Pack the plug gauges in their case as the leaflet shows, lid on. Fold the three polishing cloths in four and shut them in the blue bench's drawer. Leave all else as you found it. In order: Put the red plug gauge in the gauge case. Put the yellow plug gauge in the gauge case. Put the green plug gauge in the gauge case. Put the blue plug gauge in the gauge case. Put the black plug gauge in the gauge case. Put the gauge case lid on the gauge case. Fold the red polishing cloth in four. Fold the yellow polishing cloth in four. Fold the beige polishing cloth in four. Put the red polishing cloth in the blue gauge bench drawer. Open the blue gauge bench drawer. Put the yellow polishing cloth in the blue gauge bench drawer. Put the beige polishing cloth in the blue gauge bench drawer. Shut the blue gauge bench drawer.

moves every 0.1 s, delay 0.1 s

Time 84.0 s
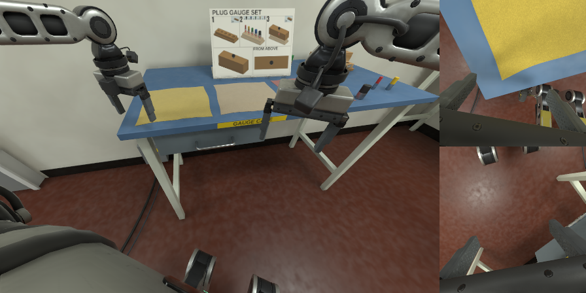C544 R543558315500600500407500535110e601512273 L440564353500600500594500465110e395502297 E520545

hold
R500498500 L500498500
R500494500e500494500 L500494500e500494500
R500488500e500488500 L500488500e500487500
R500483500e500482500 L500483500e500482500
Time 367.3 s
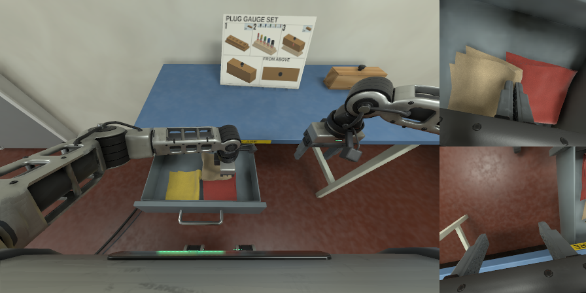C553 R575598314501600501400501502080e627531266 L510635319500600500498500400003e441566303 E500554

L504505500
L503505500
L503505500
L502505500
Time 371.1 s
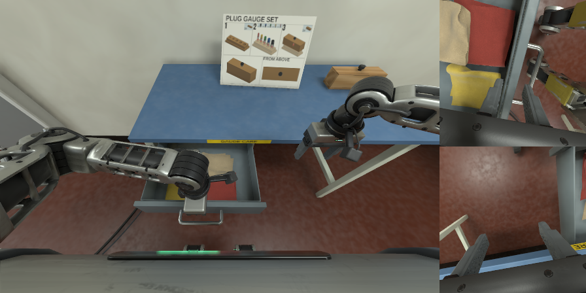C553 R575598314501600501400501502080e627531266 L490617286500600500497500400032e418564297 E500554

L492505478
L495504486
L497502493
hold
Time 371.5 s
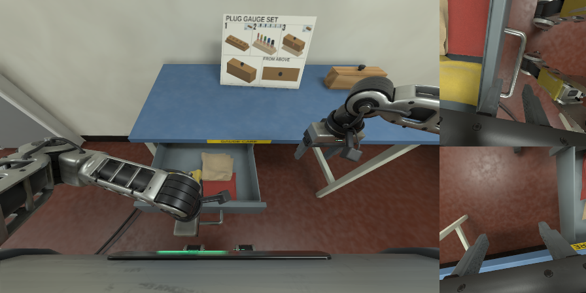C553 R575598314501600501400501502080e628531266 L485619276500600501498501400032e416567294 E500554

L500500500
hold
hold
L500503500
L500507500
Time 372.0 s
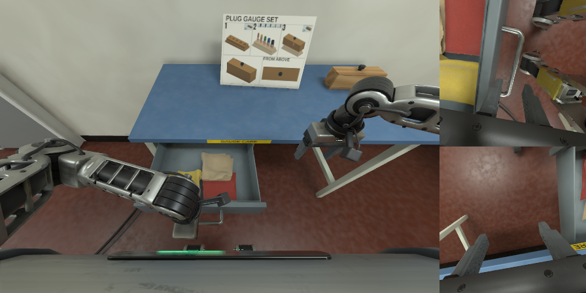C553 R575598314501600501400501502080e627531266 L485620274499600500498500400032e415568293 E500554

L500511500501500500500
L501514500502500499500
L501517499503500499500
L501519500
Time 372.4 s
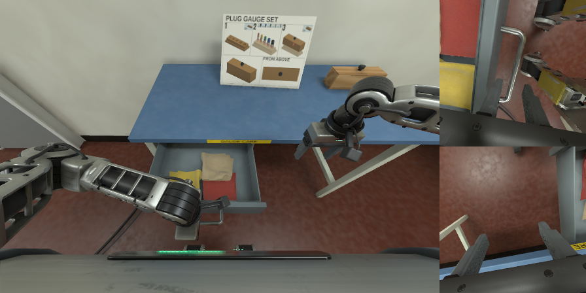C553 R575598314501600501400501502080e627531266 L485625274500600502498502400032e415569292 E500554

L501519500502500500500
L500519500502500500500
L500517500502500499500
L500515500502500499500
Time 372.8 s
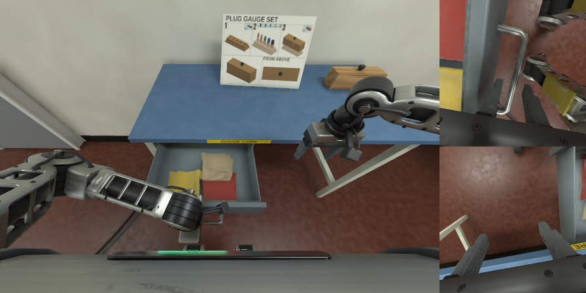C553 R575598314501600501400501502080e627531266 L485634274500600506498506400032e415572290 E500554

L500512500502500500500
L500508500
L500504500
hold
